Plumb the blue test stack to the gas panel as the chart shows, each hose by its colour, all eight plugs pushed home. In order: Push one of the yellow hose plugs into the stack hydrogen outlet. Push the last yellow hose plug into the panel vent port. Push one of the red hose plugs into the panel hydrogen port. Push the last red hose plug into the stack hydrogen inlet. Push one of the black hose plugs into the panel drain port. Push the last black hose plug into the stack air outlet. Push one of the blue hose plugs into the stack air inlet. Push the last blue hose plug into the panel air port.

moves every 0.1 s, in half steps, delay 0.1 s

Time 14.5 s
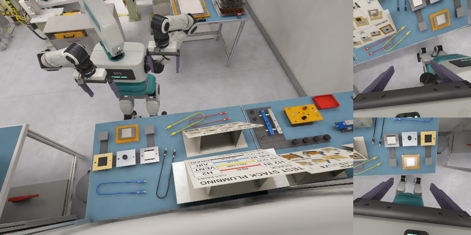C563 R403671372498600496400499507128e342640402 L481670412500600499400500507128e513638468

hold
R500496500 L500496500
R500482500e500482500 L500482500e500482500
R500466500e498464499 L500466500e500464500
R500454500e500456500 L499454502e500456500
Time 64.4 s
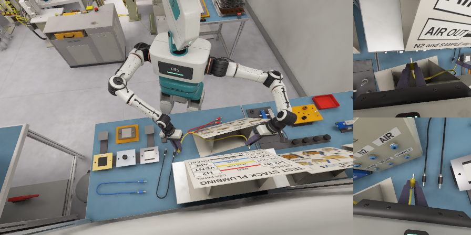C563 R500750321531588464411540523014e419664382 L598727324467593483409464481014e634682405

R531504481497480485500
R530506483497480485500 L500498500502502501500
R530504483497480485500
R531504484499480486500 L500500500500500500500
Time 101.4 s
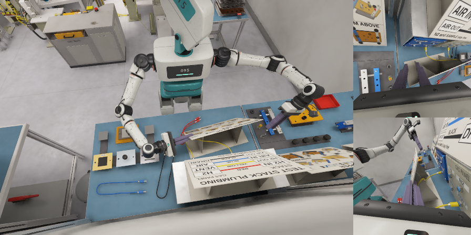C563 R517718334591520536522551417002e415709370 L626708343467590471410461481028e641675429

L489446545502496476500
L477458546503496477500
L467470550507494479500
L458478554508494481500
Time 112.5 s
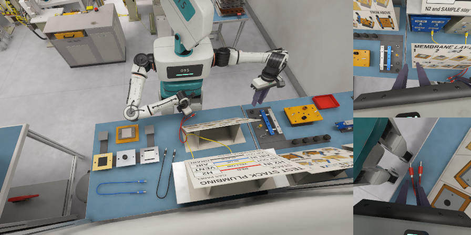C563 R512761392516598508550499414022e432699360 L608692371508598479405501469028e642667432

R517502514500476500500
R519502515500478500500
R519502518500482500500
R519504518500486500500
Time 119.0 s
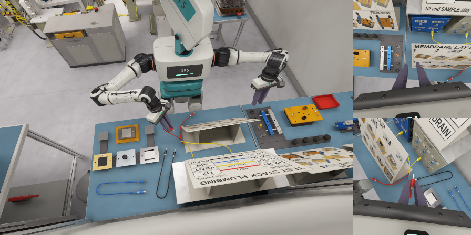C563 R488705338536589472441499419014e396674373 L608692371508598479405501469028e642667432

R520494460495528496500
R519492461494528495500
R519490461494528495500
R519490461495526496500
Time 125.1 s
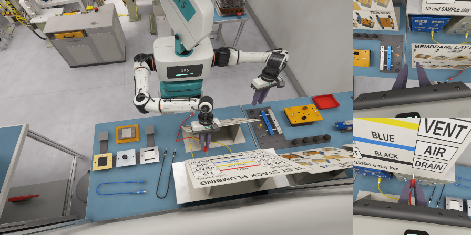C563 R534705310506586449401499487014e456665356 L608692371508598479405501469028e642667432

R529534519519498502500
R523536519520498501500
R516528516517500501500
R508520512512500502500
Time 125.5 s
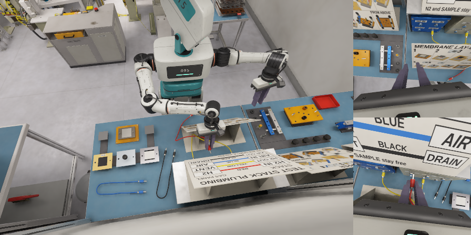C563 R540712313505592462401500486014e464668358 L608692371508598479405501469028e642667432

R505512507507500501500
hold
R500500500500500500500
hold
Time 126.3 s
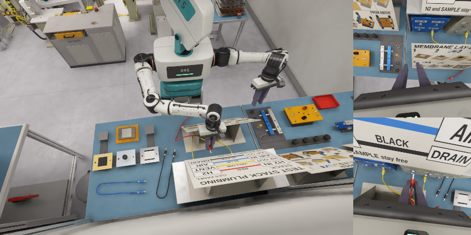C563 R541716314504594467401499486014e467669358 L608692371508598479405501469028e642667432

R498542499507500501500
R497546497507500501500
R500546497507500501500
R500546497509500502500e510514503
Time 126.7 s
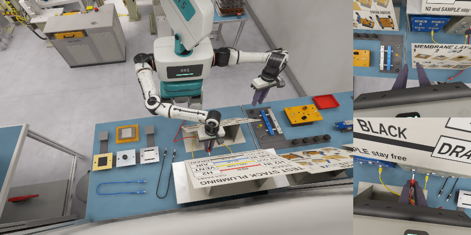C563 R540725314503596472401499486014e468674359 L608692371508598479405501469028e642667432

R500544497509500502500
R500534497
R498524499503500500500
R498512499
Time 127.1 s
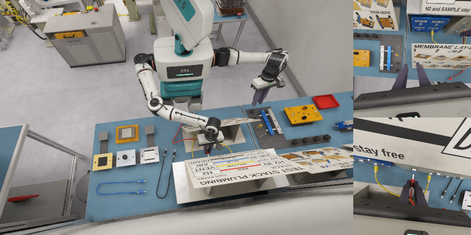C563 R540734313502597477401499486014e470677359 L608692371508598479405501469028e642667432

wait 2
R500500500
hold
R503500497
R504500493
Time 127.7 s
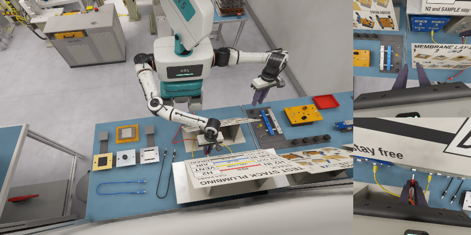C563 R540735313502597477401499486014e470678359 L608692371508598479405501469028e642667432

R504498493
R504498495
R502500494
R501500493
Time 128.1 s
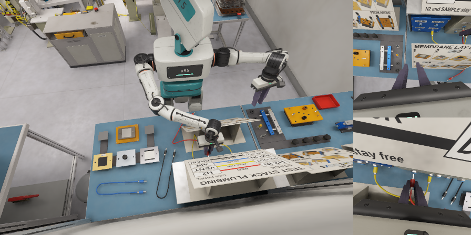C563 R541735312502597477401499486014e472678360 L608692371508598479405501469028e642667432

R500500490
R500500487
R501500483
R500502497498500499500
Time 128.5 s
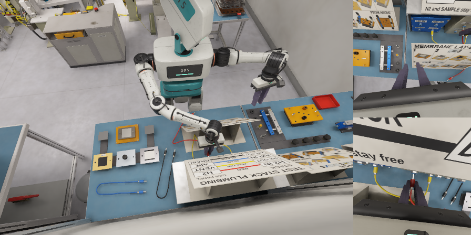C563 R541735312502598479401499486014e473677361 L608692371508598479405501469028e642667432

hold
hold
R500500497
hold
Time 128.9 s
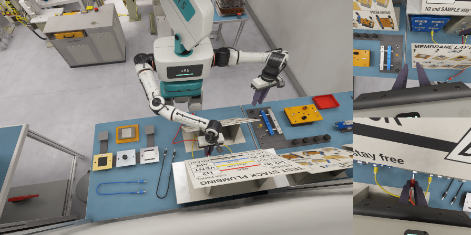C563 R541735312503598478401499486014e472678360 L608692371508598479405501469028e642667432

hold
R498500499499502502500
R499500502
R497498503
R497496503
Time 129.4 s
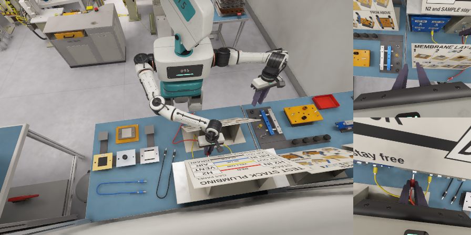C563 R541735312502597478401499487014e472678360 L608692371508598479405501469028e642667432

R497494500
hold
R501500498
R501500496
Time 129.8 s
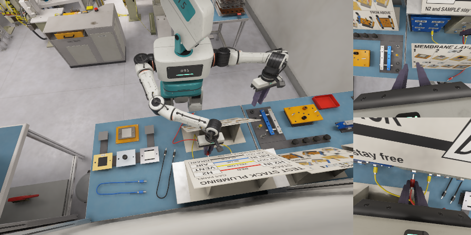C563 R541734312502597478401499487014e472677360 L608692371508598479405501469028e642667432

R501500493
R502500491
R502500488
R501502486
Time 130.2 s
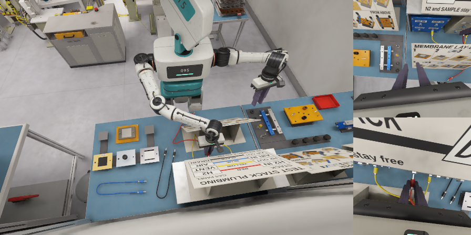C563 R541734311502598478401499487014e473677361 L608692371508598479405501469028e642667432

R501502486
R502502488
R502502488
hold
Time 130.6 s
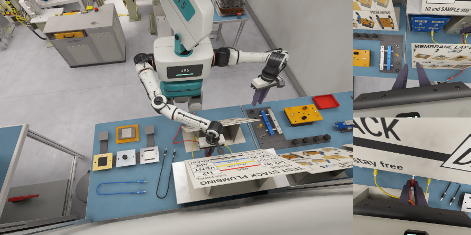C563 R541733309501598478401499487014e475676361 L608692371508598479405501469028e642667432

hold
hold
R502502491
R501502486
R501502483
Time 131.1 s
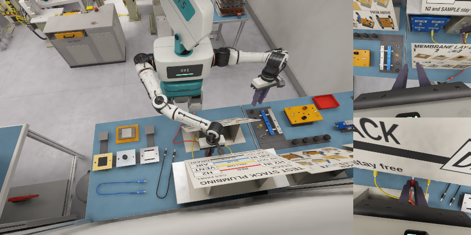C563 R541733308501598479401498487014e476676362 L608692371508598479405501469028e642667432

R502504481
R502504481
R502504481
R502504481
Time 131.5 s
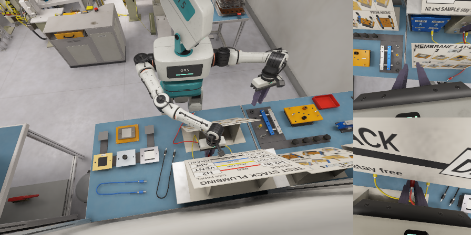C563 R542733307501598479401498487014e478676363 L608692371508597479405501469028e642667432

R502504481
R502504478
R503504477
hold
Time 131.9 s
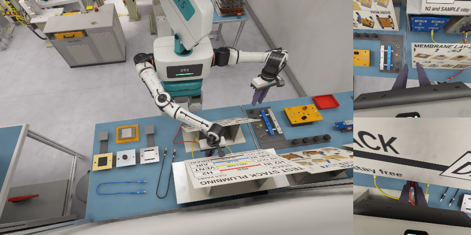C563 R542733307501598480401498487014e480675363 L608692371508597479405501469028e642667432

R502504476
hold
hold
R500504490498500499500
R501504486494498498500
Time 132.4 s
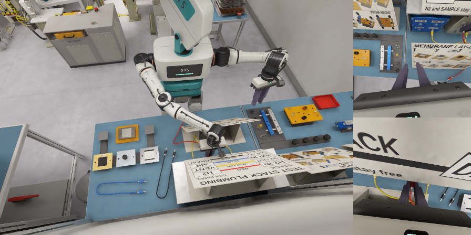C563 R542733307501598480401498487014e481675364 L608692371508597479405501469028e642667432

R502504488
R502504491
R501502496
R500502500
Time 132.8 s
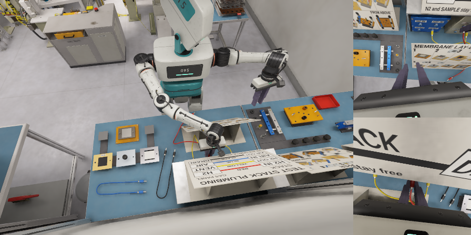C563 R542734307501598479401498487014e478676363 L608692371508598479405501469028e642667432

R499502504498500499500
R499502507
R498502509
hold
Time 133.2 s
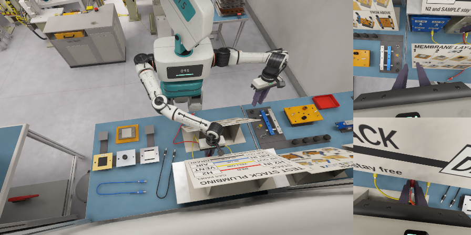C563 R542734307502597477401499487014e475677361 L608692371508598479405501469028e642667432

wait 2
R499502507502500501515
R498502506502500501514
hold
R500500500
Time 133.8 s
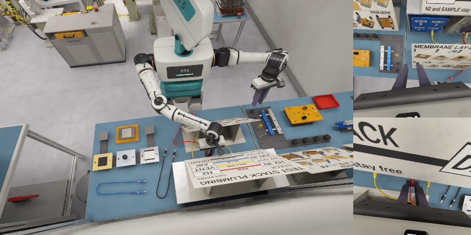C563 R541734308502597477401499486029e475677361 L608692371508598479405501469028e642667432

hold
hold
R501500498
R501500498
